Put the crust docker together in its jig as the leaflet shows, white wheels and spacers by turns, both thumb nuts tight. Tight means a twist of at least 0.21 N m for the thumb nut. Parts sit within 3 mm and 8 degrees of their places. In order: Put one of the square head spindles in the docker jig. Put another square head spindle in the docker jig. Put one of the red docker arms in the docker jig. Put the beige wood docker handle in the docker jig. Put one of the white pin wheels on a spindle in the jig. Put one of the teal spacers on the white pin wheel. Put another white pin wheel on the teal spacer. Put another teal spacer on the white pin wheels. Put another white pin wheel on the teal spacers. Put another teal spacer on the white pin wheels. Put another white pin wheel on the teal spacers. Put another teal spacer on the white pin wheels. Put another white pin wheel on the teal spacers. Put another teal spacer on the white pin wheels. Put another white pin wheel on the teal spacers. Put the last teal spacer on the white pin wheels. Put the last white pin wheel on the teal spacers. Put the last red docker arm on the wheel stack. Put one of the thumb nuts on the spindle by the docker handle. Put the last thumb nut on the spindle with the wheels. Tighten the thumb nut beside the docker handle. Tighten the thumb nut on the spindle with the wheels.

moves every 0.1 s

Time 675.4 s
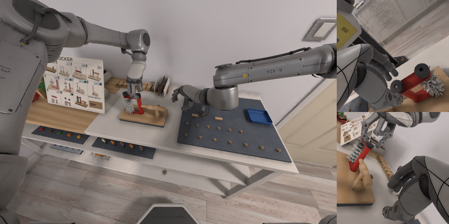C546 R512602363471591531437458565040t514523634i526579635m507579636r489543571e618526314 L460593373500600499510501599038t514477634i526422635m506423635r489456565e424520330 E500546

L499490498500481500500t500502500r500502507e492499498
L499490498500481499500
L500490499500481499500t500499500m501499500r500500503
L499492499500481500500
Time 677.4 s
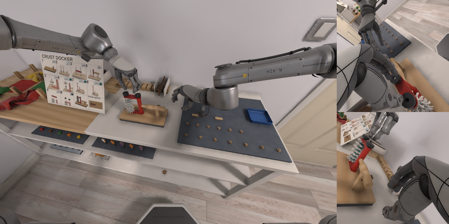C546 R512602363471591531437458565040t514523634i526579635m507579636r489543571e619526314 L452588375500600499404500527039t514477634i526422635m507421635r489457571e391514313 E500546

L493499499501481499500
L493499499501481500500
L493499500500482500500
L494499500500482500500e488501490
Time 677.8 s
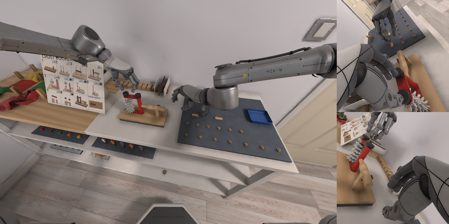C546 R512602363471591531437458565040t514523634i526579635m507579636r489543571e619526314 L449588375500600499400500500039t514477634i526422635m507421635r489457571e385511308 E500546

L494499500500481500500
L494499500500481500500
L495499500501481500500e491498490
L495500499501481500500
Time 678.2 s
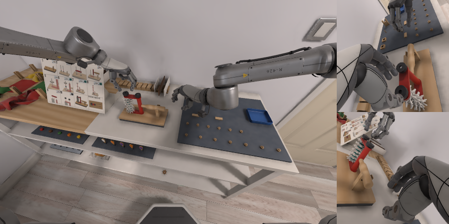C546 R512602363471591531437458565040t514523634i526579635m507579636r489543571e619526314 L447588376500600500404500472039t514477634i526422635m507421635r489457571e380510302 E500546

L496500499500481500500e491500491
L496500499500481500500
L496501499501481500500
L497501499501481500500e498494494
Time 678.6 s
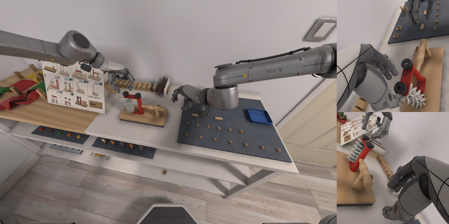C546 R512602363471591531437458565040t514523634i526579635m507579636r489543571e619526314 L445589376500600500416500446039t514477634i526422635m507421635r489457571e378508298 E500546

L498500499500482500500
L499500499500485500500e502495499
L500499499500490500500
L500499499500495500500
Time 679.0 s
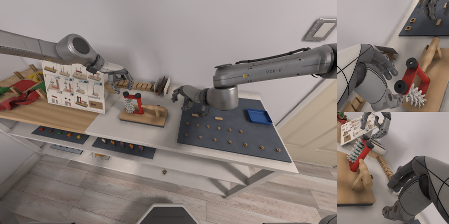C546 R512602363471591531437458565040t514523634i526579635m507579636r489543571e619526314 L444589376501600500427501432039t514477634i526422635m507421635r489457571e378505296 E500546

L500499499500498500500
hold
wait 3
L502499499
hold
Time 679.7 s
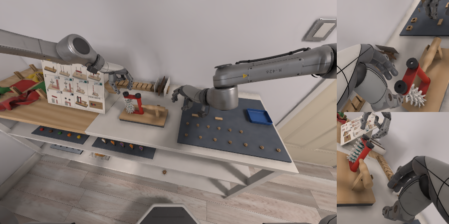C546 R512602363471591531437458565040t514523634i526579635m507579636r489543571e619526314 L444589376501600500428501431039t514477634i526422635m507421635r489457571e378505296 E500546

hold
hold
L501502499
L501504499
L501506499
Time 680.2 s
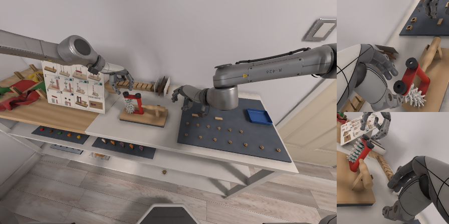C545 R512602363471591531437458565040t514523634i526579635m507579636r489543571e619526314 L444590376501600500428501431039t514477634i526422635m507421635r489457571e378505296 E500546

L501507500
L501507500
L501506499
L501504499
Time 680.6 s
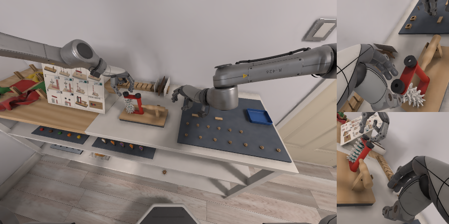C546 R512602363471591531437458565040t514523634i526579635m507579636r489543571e619526314 L445594376501600500428501431039t514477634i526422635m507421635r489457571e378507298 E500546

L500503499
hold
hold
Lt500499500i500501500m500501500
Lt501496500i500504500m500505500
